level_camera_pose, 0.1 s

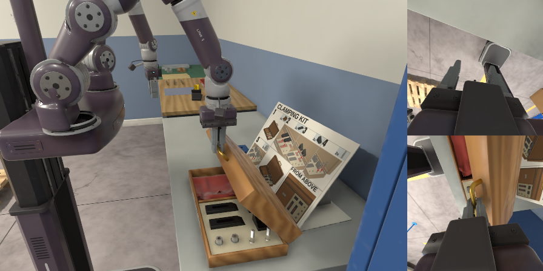R 36 339 679, 0 100 0, 98 0 18, 10. L -245 317 1223, 0 100 1, 33 0 -94, 65. Base. Camera 572, -1 40 91, 100 1 0
R509585420500600500598500518010 L439579556500600501533500406065 B500500500

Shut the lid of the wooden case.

R499594418499600500599501517008
